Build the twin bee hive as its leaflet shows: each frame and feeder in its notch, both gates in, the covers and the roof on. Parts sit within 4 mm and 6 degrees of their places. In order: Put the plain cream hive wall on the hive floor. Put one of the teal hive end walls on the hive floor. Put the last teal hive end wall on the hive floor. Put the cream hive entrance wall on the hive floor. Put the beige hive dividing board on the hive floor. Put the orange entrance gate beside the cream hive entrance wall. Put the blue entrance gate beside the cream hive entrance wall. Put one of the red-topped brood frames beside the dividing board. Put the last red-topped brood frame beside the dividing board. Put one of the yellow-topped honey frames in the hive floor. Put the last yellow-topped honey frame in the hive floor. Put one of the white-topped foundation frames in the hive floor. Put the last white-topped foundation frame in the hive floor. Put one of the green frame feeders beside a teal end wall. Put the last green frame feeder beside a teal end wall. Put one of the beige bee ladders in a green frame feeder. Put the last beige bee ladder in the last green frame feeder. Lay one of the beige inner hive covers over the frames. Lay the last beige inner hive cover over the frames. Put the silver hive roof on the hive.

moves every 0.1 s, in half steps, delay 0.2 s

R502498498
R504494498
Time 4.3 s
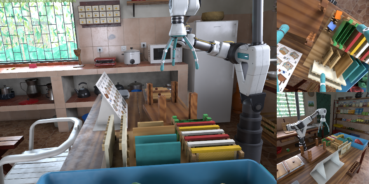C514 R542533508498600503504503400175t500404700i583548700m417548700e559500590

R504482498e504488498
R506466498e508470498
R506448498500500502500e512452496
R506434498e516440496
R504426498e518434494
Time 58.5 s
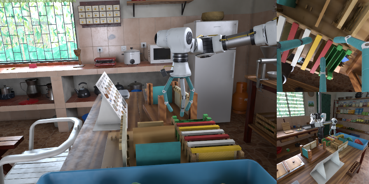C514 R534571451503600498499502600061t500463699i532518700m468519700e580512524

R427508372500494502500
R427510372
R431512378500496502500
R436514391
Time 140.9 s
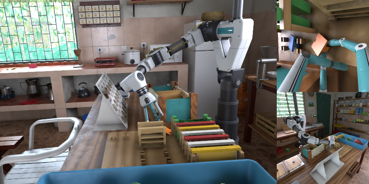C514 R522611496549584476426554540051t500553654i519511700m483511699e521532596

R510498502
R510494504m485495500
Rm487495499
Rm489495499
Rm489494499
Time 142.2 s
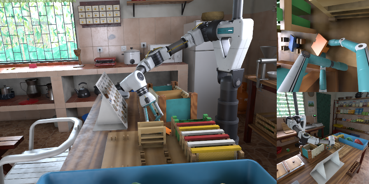C514 R522611496548584476425554539053t500553654i519511700m480512701e521532596

Rm490492497
Rm489493497
Rm487494498
Rm485496501
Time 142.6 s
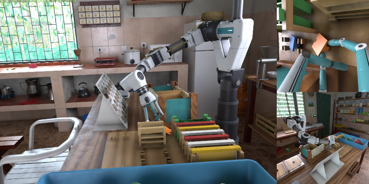C514 R522610496548584476425554539051t500553654i519511700m483510698e521531596

Rm482498504
Rm484497504
Rm485497504
R510492504
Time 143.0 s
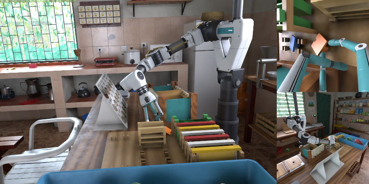C514 R522610496548584476425554539052t500553654i519511700m480511699e521531596

R510490504
R510490502m489495500
Rm490493498
Rm491492497
Rm491492496
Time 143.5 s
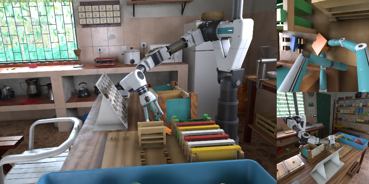C514 R522610496548584476425554539054t500553654i519511700m480513701e521531596

hold
Rm487494501
Rm485495504
Ri492495500m497494503
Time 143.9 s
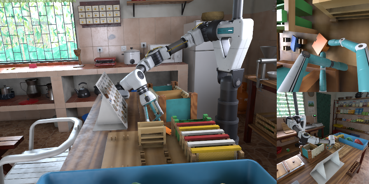C514 R522609495548584476425554539050t500553654i519511700m484510696e521531596

Rm505489502
Rm505489502
Rm506490502
Rm506494500
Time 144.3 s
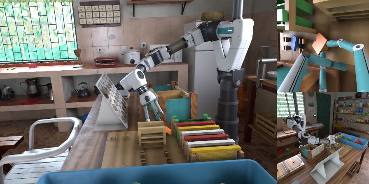C514 R523609496549584476426554539044t500553654i513508700m485507700e521531596

Rm507497497
Rm504503496
Rm498508497
Rm495510497
